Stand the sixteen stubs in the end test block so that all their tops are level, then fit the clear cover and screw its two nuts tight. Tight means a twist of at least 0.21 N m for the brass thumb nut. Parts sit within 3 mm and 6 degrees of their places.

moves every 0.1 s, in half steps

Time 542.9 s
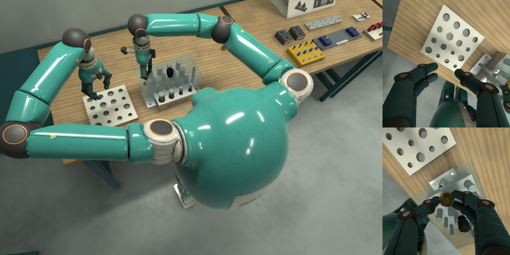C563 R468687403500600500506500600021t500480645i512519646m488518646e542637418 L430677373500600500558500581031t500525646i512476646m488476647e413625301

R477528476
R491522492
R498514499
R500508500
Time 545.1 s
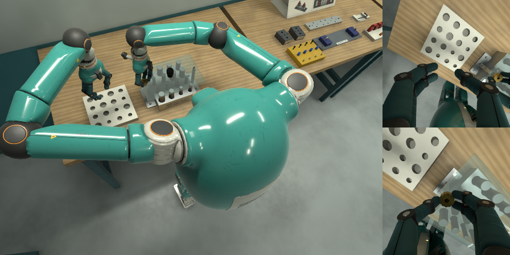C563 R467695401500600500540500592020t500481645i512518646m488517646e540642415 L431677373500600500558500581031t500525646i512476646m488476647e413625301

hold
hold
hold
R500500500 L500496500
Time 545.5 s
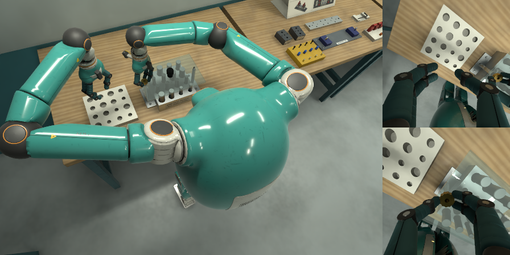C563 R467695401500600500545500589020t500481645i512518646m488518646e540642415 L431677373500600500558500581031t500525646i512476646m488476647e413625301

hold
hold
hold
R500500500 L500496500502500501500
hold
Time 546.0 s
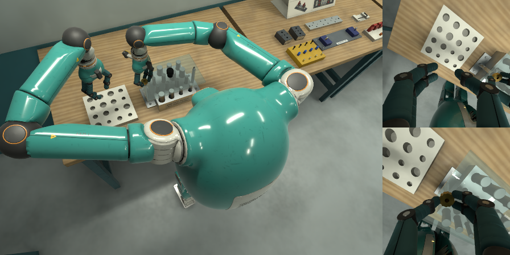C563 R467695401500600500545500589020t500481645i512518646m488517646e540642415 L431676373500600500558500581031t500525646i512476646m488476647e413625301

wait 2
Rt500510496i500491497m500493497
Rt500503499i500497499m500498499
Rt500499500i500501500m500501500
Rt500498500i500502500m500502500
Rt500497500i500503500m500503500
Rt500496500i500504500m500505500
Rt500492500i500509500m500508500
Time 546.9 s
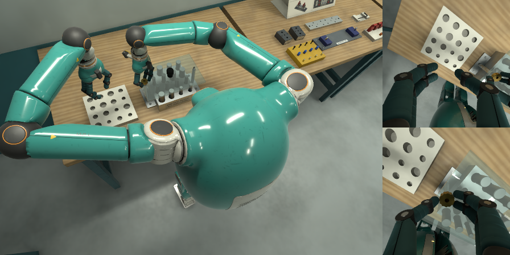C563 R467695401500600500545500589027t500477646i512522646m488521646e540642415 L431676373500600501558500581031t500525646i512476646m488476647e413625301

Rt500494500i500506500
hold
hold
hold
hold
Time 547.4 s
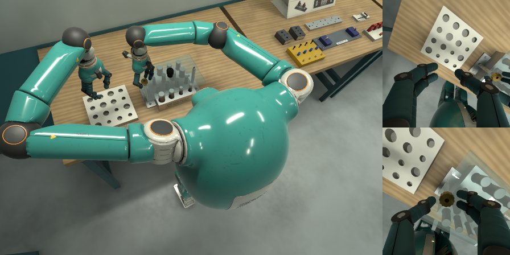C563 R467695401500600500545500589040t500471646i512528646m488528646e540642415 L431676373500600501558500581031t500525646i512476646m488476647e413625301

R500492500
R498472499
R499452502500498500500
R506444509500492500500
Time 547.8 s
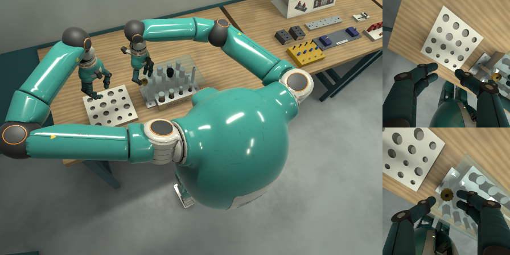C563 R467687401500600500544500590040t500471646i512528646m488528646e539639415 L431676373500600501558500581031t500525646i512476646m488476647e413625301

R520450520500482500500
R545466541500466500500
R568482560500454500500 L500500500
R580498572500450500500
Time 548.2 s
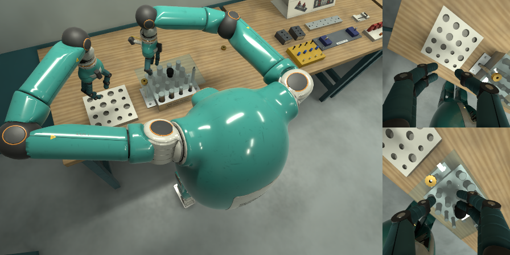C563 R478681411499600500518500598040t500471646i512528646m488528646e548636423 L431676373500600501558500581031t500525646i512476646m488476647e413625301

R582508576499448497500e582508557
R580512575499446497500
R579514574500446500500
R580520572500446500500
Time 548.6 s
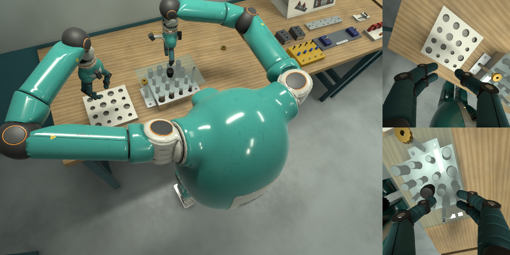C563 R496684427499600500478499597040t500471646i512528646m488528646e567639434 L431676373500600501558500581031t500525646i512476646m488476647e413625301

R580522572499446497500
R580522572499448497500
R580522572500448500500
R578524571500446500500
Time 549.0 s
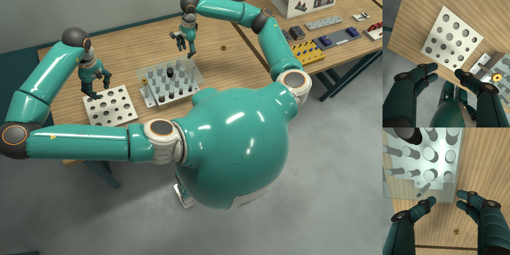C563 R514689443499600500441500581040t500471646i512528646m488528646e585643439 L431676373500600501558500581031t500525646i512476646m488476647e413625301

R576526570501446498500e575506509
R576530570501446498500
R579534569500446500500
R581534570500446500500
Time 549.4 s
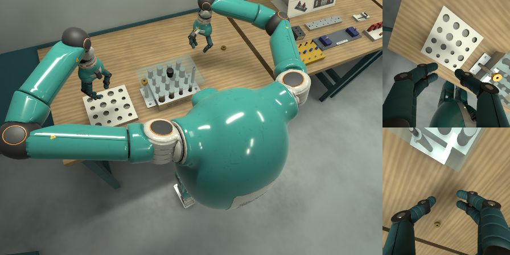C563 R531696458500600500414500551040t500471646i512528646m488528646e602645441 L431676373500600501558500581031t500525646i512476646m488476647e413625301

R579534569500446500500
R578534571501446498500
R576532570501446498500
R575534569500446500500
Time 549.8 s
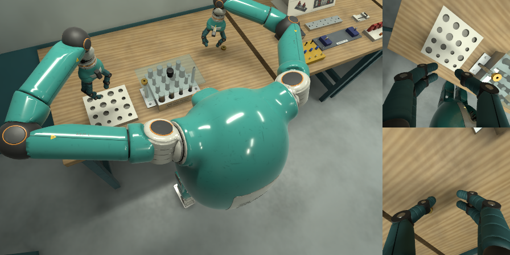C563 R548703473500600500401500513040t500471646i512528646m488528646e614648439 L431676373500600501558500581031t500525646i512476646m488476647e413625301

R575540569500446500500
R574544566501446498500e526508493
R570544561501448498500e520508494
R558544551500456500500e512512496
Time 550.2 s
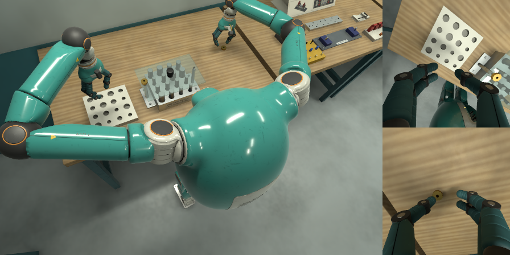C563 R564712487500600500403500475040t500471646i512528646m488528646e620650437 L431676373500600501558500581031t500525646i512476646m488476647e413625301

R542544538500466500500 L500502500
R522534521502478501500
R507524507503488499500
R502514501
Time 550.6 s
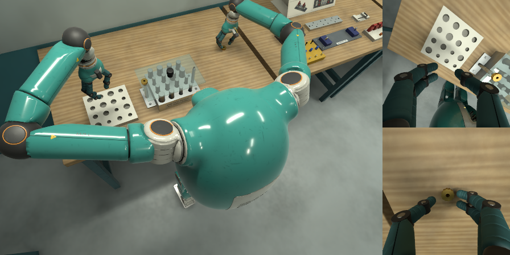C563 R569719491500600500408500461040t500471646i512528646m488528646e620653437 L431676373500600501558500581031t500525646i512476646m488476647e413625301

hold
hold
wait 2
R500502500
hold
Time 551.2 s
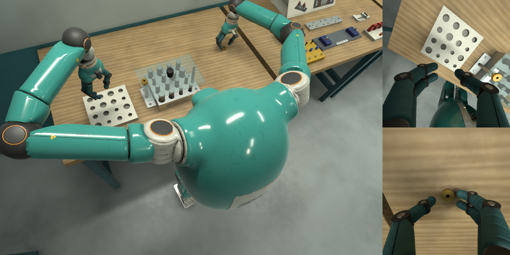C563 R569719491500600501408501461040t500471646i512528646m488528646e620654437 L431676373500600501558500581031t500525646i512476646m488476647e413625301

R498502499
hold
hold
R500502500t500501500
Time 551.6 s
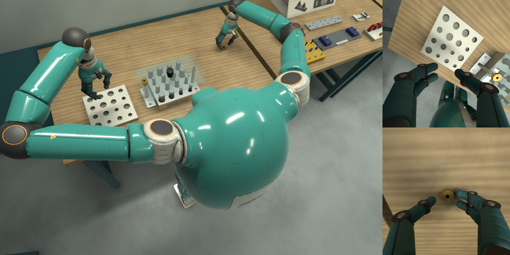C563 R568720490500600501408501461040t500471646i512528646m488528646e620654437 L431676373500600501558500581031t500525646i512476646m488476647e413625301

R501510498t500505500i500495500m500496500
R499518497
R499518497t500505500m500496500
R500514500t500505500i500496500m500496500
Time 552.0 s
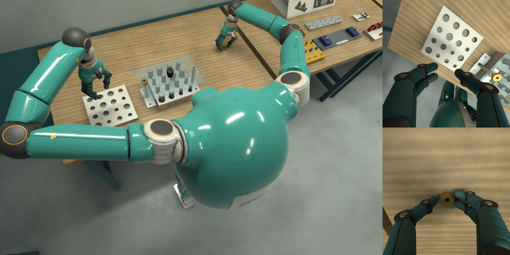C563 R568723490500600501408501461030t500476646i512523646m488524646e620656437 L431676373500600501558500581031t500525646i512476646m488476647e413625301

R500510500t500505500i500496500m500496500
R500506500t500505500i500496500m500496500
Rt500505500i500496500m500496500
Rt500500499i500495500m500501500
Rt500506498i500497499m500497499
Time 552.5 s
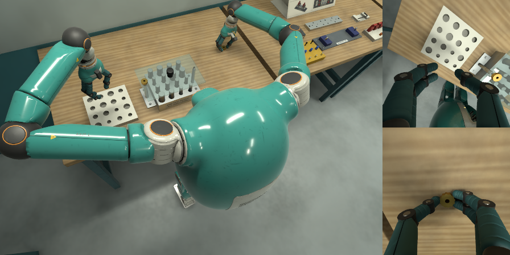C563 R568724490500600501408501461024t500480646i512520647m488521647e620656437 L431676373500600501558500581031t500525646i512476646m488476647e413625301

R500502500t500511495i500493497m500492497
Rt500514495i500492497m500490497
Rt500511496i500493498m500492498
R500496500 L502498501500498500500t500502500i500498500m500498500
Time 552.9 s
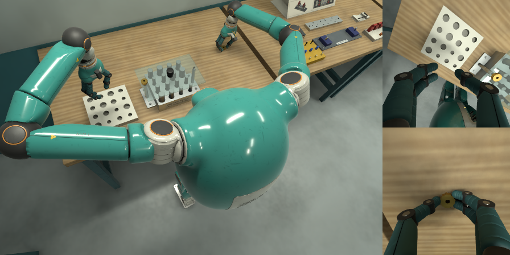C563 R568724490500600501408501461021t500481645i512519646m488520646e620656437 L431676373500600501558500581031t500525646i512476646m488476647e413625301

R498478499500492500500i500493498 L509496508500482500500
R494454494500480500500m500491498 L521496518500464500500
R482432477500454500500i500492497m500491497 L535492527500444500500
R467424455498430499500t500511496 L543488532498428499500
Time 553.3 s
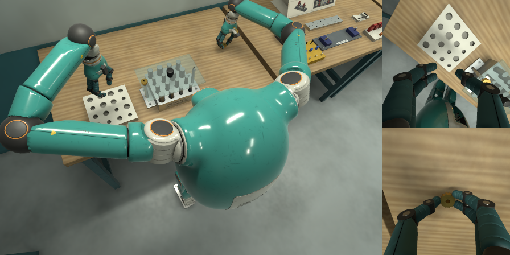C563 R566715488500600501417500445021t500482645i512519646m488521646e621652437 L435675377500600501536500593035t500527646i512474646m488475647e412626306

R456428439498418499500t500512496i500491497m500490497 L546486536500422500500
R450438430498414499500t500513495i500490497m500489497e499468502 L545490538500420500500
R448446422500412500500t500514495e494472501 L546492539501418498500
R447452416497414501500m500489496e489478502 L549494538501418498500
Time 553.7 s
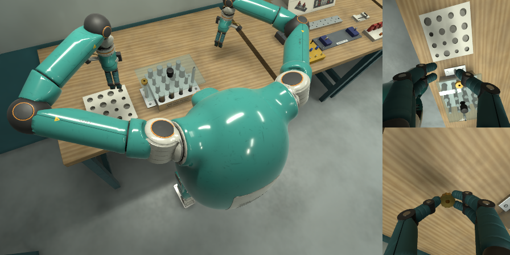C563 R557703475501600501459501409021t500482645i512519646m488520646e622646437 L444673384500600500484500599035t500527646i512474646m488474647e412627319

R442456416497414501500 L549498538500418500500
R441464417498414499500 L547504537500420500500
R440466419500414500500 L547508537500420500500e513492551
R438468418500414500500 L546514536501418498500
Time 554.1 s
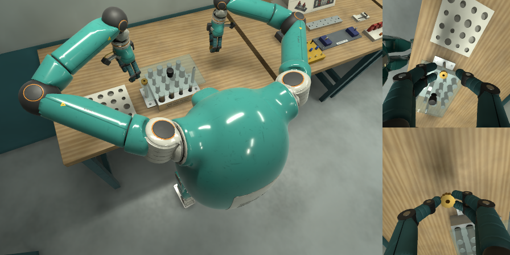C563 R545694457500600501523501403021t500482645i512519646m488520646e615643439 L455672392500600500431500572035t500527646i512474646m488474647e415626332

R439472416498414499500 L542524534501418498500
R439476416498414499500 L538536529500420500500
R438482418497416501500 L530544524500422500500
R442490423497422501500 L523546517501426498500
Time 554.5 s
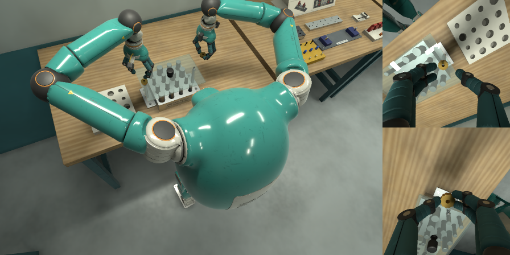C563 R531688439500600501578500437021t500482645i512519646m488520646e603642440 L464679399500600500402500519035t500527646i512474646m488474647e418627341

R454504435500436500500e448500500 L512544510501438498500
R468516454500450500500e462504500 L506536506500452500500
R483522475499468502500 L502528501500470500500
R495522492499486502500 L501520498500486500500
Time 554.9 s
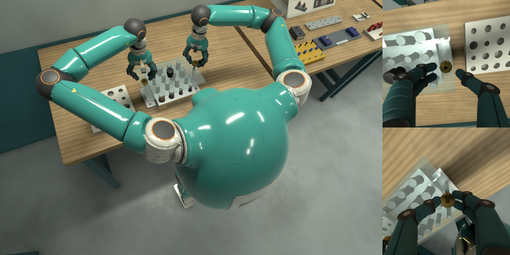C563 R522690426500600500598500479021t500482645i512519646m488520646e594643440 L466688401500600500403500476035t500527646i512474646m488474647e419631344

R500512500 L498512499
R500504500 L500506500
R500502500
hold
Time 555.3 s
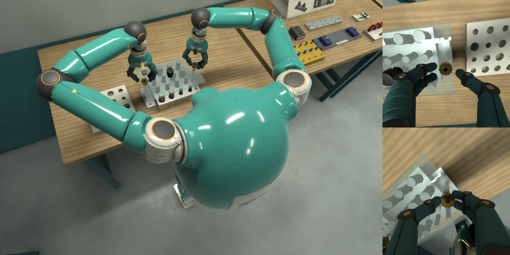C563 R522692426500600500598500481021t500482645i512519646m488520646e594644440 L466690401500600500404500474035t500527646i512474646m488474647e418631343

hold
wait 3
L500502500
L500504500
hold
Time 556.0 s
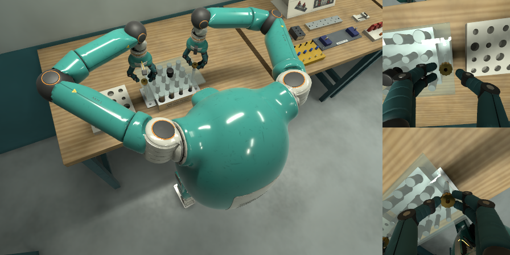C563 R522692426500600500598500481021t500482645i512519646m488520646e594644440 L466690401500600500403500474035t500527646i512474646m488474647e418631343

hold
hold
R499502502 L498502499
R498504503 L497506501
R498506503 L497510501
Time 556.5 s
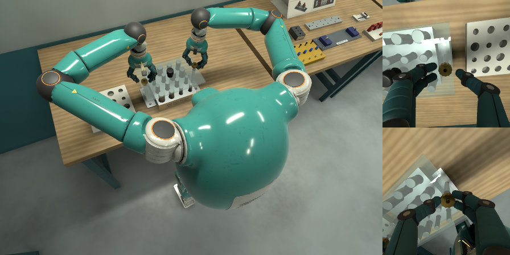C563 R521692427500600500598500480021t500482645i512519646m488520646e594644440 L466691401500600500403500474035t500527646i512474646m488474647e418632343

R499506502 L497510501
R500508500 L500510500
R500508500 L500512500
R500508500 L500510500
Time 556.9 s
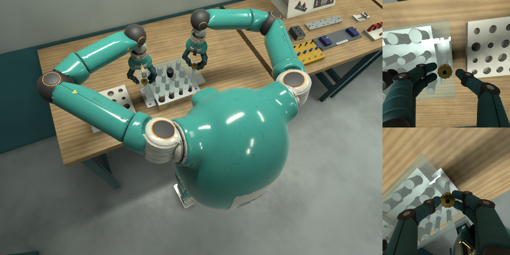C563 R521694427500600500598500480021t500482645i512519646m488520646e594645440 L466694401500600500403500474035t500527646i512474646m488474647e418633343

R500508500 L500508500
hold
hold
hold
L499500502t500495500i500505500m500506500
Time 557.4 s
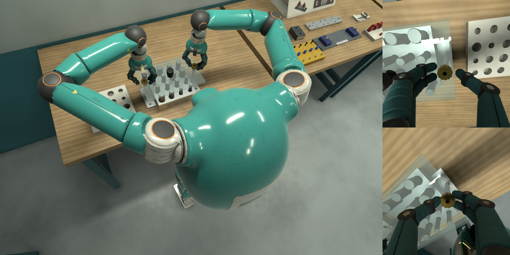C563 R521695427500600500598500480020t500482645i512519646m488520646e594646440 L466694401500600500403500474035t500527646i512474646m488474647e418634343

R499502497500502500500
R500500496500504500500 L500500500502502501500t500495500
R500498496500504500500 L500500500502506501500t500495500i500505500m500506500
R502498497500508500500 L500500500500510500500t500495500i500505500m500501500
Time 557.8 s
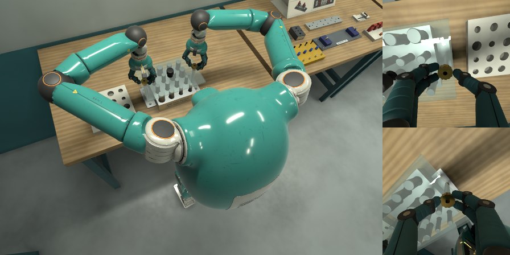C563 R521694427500600500598500478021t500482645i512519646m488520646e594645440 L466695401500600501403500476025t500521646i512479646m488479647e418634343

R501500498500518500500 L500500500500518500500t500495500i500499500
R501500498498548499500 L500500500500546500500t500497499i500502499m500504499
R501498498498578499500 L500500500500578500500t500492496i500507497m500509497
R501498498500598500500 L499500502500598500500t500487494i500512496m500513495e500500500
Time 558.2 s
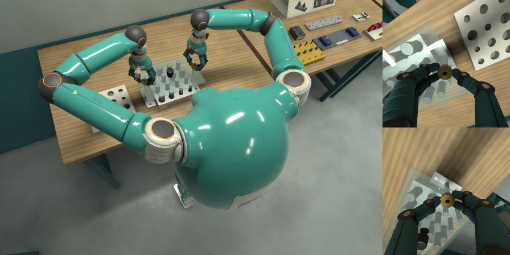C563 R522694427500600500579500439021t500482645i512519646m488520646e594646440 L466695401500600500402500519021t500519645i512480646m488481647e418635344

R502498497500610500500 L499500502500608500500t500488495i500510497m500511496
R502498497500614500500 L500498500500612500500
R501498498500616500500e503492499 L500498500502614501500t500488495i500510497m500512496
R501498498500614500500 L501498498502612501500t500487495i500511497
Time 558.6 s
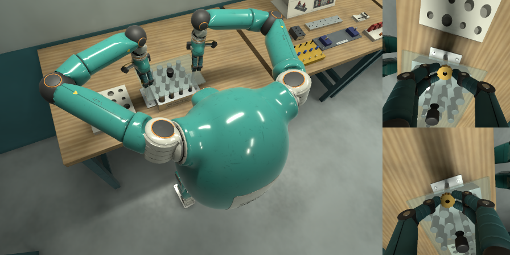C563 R522694427500600500506500400021t500482645i512518646m488520646e595645440 L466695401500600501449500586020t500519645i512481646m488481647e418635344

R499498497500614500500 L501498498499612502500
R499498497500614500500 L501498498499612502500i500510497
R499498497500614500500 L501498498500614500500e500500500
R498498499500614500500 L499500497500614500500
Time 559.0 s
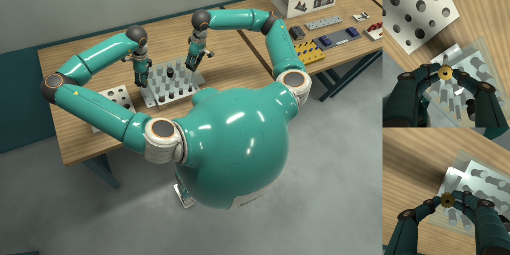C563 R523694427500600500429500429021t500482645i512518646m488520646e595645440 L467695401500600500531500595020t500519645i512481646m488482646e418637344

R498498499500614500500 L498500499500612500500
R498498499500614500500 L499500497500614500500
R498498499500614500500e502492501 L499498497500614500500
R498498499502614501500 L499500497500612500500
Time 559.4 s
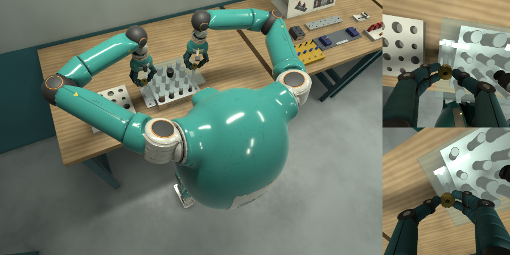C563 R523694426500600500400500507021t500482645i512518646m488520646e595644440 L467695401500600500592500539020t500519645i512482646m488482646e418638344

R500498500502614501500 L499500497500612500500e498498499
R499498502500614500500 L499500497502614501500
R499498502500614500500 L498500499502614501500
R499498502500614500500 L497498498499614502500
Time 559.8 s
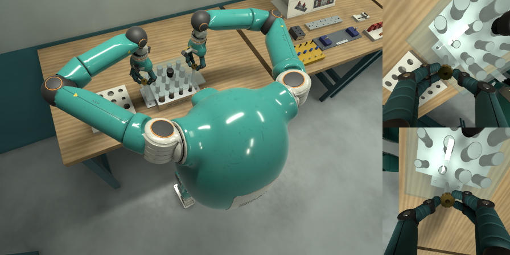C563 R522694426500600500440500580021t500482645i512518646m488520646e595644441 L467695401500600501590500457020t500519645i512482646m488482646e418638344

R499498502500614500500 L497498498499612502500
R499500502500614500500e501492498 L498498499500612500500
R499500502501614498500 L497498498500614500500
R501498503501614498500 L497498501499614502500
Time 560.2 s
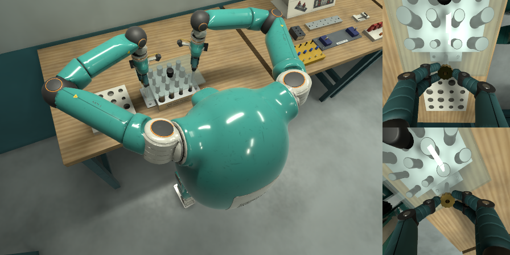C563 R522695426500600500521500598021t500482645i512518646m488520646e595643440 L467695401500600501527501404020t500519645i512481646m488482646e417640344

R502498501500614500500 L497498501499612502500
R502500501500614500500 L497498501500612500500e499496497
R502500501500606500500 L498498499500604500500
R503500499500566500500 L498496499502566501500
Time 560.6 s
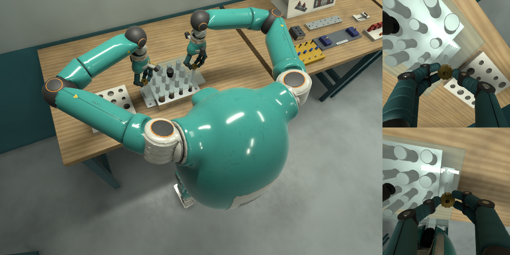C563 R521695426500600500584500554021t500482645i512518646m488520646e595643440 L466695401500600500451500413020t500519645i512481646m488482646e418640344

R503500499500524500500 L498498499500524500500
hold
hold
Rt500510496i500492497m500492497 Lt500490496i500508497m500508497
R503498499501496498500t500503499i500497499m500497499 L500498500500496500500t500496499i500503499m500503499
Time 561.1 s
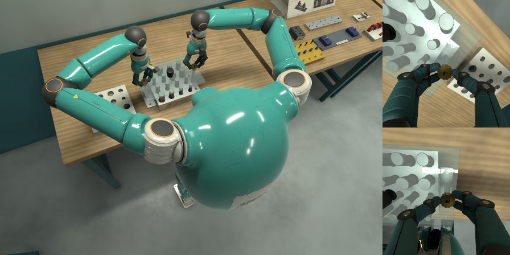C563 R521695427500600500587500550021t500481645i512518646m488520646e595643440 L466695401500600500447500415020t500519645i512481646m488481647e418640344

R501498498501494498500t500499500i500501500m500501500 L500498500500494500500t500501500i500499500m500499500
R501500498500486500500t500498500i500503500m500503500 L500498500500486500500t500502500i500498500m500498500
R502500497498452499500t500497500i500504500m500504500 L500498500500452500500t500503500i500497500m500497500
R502500497498414499500t500496500i500504500m500504500 L501498498500414500500t500504500i500496500m500496500
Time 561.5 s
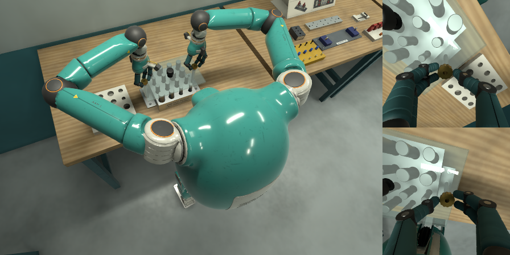C563 R522695426500600500571500571027t500478646i512522646m488523646e595643440 L466695401500600500471500404026t500522645i512478646m488479647e418640344

R501500498500392500500t500494499i500505500m500504500 L501500498500392500500t500506500i500494500m500495500
R500500500500384500500t500496500m500502501e502496501 L502500501500386500500i500496500
R502500501500382500500t500497500 L502500501500382500500i500498500
R502498501500382500500 L502500501500380500500e502490501
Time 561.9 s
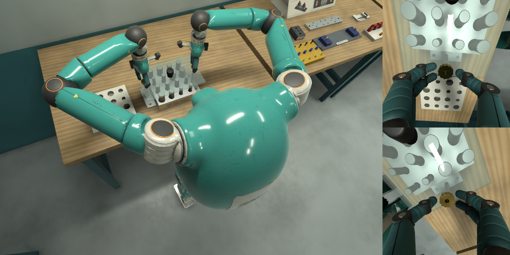C563 R522695426500600500492500600035t500473645i512526646m488526647e595643440 L466695401500600500555500416035t500527645i512474647m488474647e418640344

R503498499500382500500 L502500501500382500500
R500498500500382500500 L502498501500382500500
R502502501500382500500 L502500501501382498500
R501500503500380500500 L499500502501380498500
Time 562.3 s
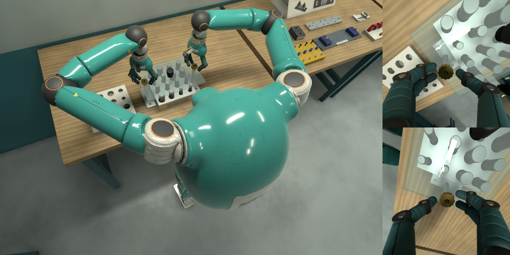C563 R522695426500600500424500565036t500473645i512526646m488526647e595644440 L467695401500600500598500479036t500527645i512474647m488474647e418638344

R501500503500380500500 L499500502500382500500
R500500500500380500500 L501500503500382500500e501490503
R500500500500382500500 L501500503500382500500
R501500503500382500500e500494500 L500500500500380500500
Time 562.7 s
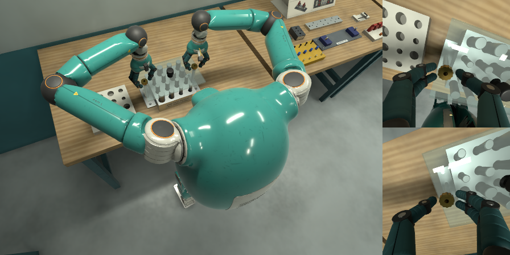C563 R522695426500600500405500470036t500473645i512526646m488526647e595645441 L467695401500600500570500571036t500527645i512474647m488474647e418637344

R499498502500382500500 L498498499500380500500
R500498500500380500500 L498498499500382500500
R500502500500380500500 L497500501500382500500
R497500501500382500500 L499500502500382500500
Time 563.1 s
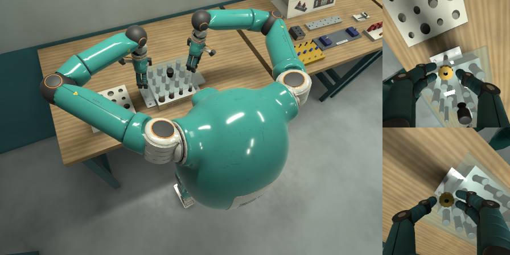C563 R522695427500600500464500407036t500473645i512526646m488526647e595645440 L466694401500600500488499599036t500527645i512474647m488474647e418636344

R497500501501382498500 L500500500500382500500e501490498
R498500499501382498500 L498500499501380498500
R498500499500382500500 L498498499501382498500
R498500499500380500500 L499502497498382499500
